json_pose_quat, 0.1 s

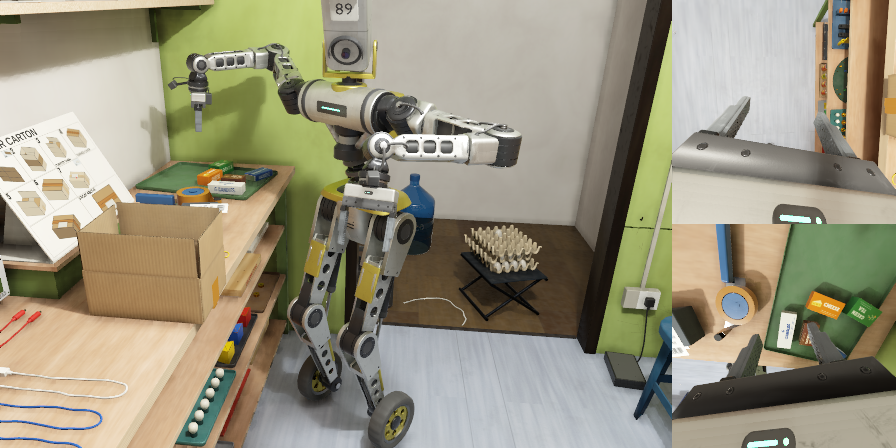R 203 -554 247, 5 -5 -100, -54 -84 2, 64. L 409 396 179, 38 17 -91, 42 -91 1, 90. Base. Camera 1240 1117 675, -66 -64 -38, -70 71 1
{"right": {"position": [0.203, -0.554, 0.247], "rotation": [0.018, 0.960, -0.278, 0.030], "gripper": 0.064}, "left": {"position": [0.409, 0.396, 0.179], "rotation": [0.043, -0.954, -0.211, -0.210], "gripper": 0.090}, "base": [0.000, 0.000, 0.000]}

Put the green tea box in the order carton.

{"right": {"rotation": [0.019, 0.960, -0.278, 0.029]}, "left": {"position": [0.409, 0.397, 0.179]}, "base": [0.000, 0.000, -0.060]}
